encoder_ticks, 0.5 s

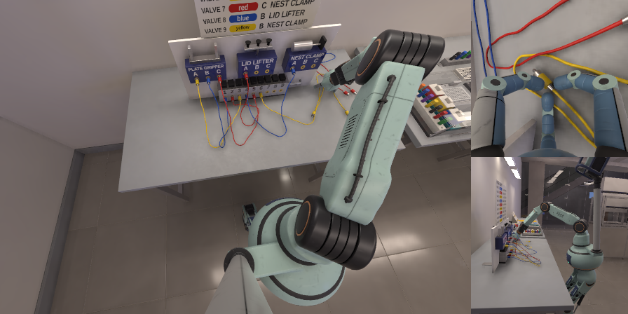R joints 32 55 75 48 9 129, 633 -392 7, 55 -26 -79, -72 33 -61, 17, tips 0 -17 132, 16 6 132, -15 6 132. Torso joints 285. Base. Head -9 68. Camera 27 202 661, 37 -6 -93, -16 -99 0
2412,2674,2902,2590,2155,3520,17,0,-17,132,16,6,132,-15,6,132,285,0,0,2048,1944,2823

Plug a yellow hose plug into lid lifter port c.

2412,2680,2894,2587,2155,3523,8,0,-17,132,7,5,133,-8,4,133,285,0,0,2048,1944,2823
